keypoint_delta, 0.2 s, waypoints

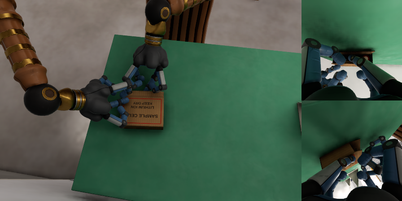R -116 654 267, 60 75 28, 68 -66 32, 11, tips 0 4 176, 34 0 133, 0 35 132, -34 0 132. L -43 679 315, -18 74 -64, 79 50 36, 12, tips 0 -3 177, 35 0 132, 0 -34 132, -34 0 132. Base. Camera 708, -3 93 38, 100 3 0

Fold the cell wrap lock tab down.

R502507502482517491517484508t500474511i500500500m500500500r500500501 L510498509503502501497497497t500501500i500500500m500500500r500500500 B500500500
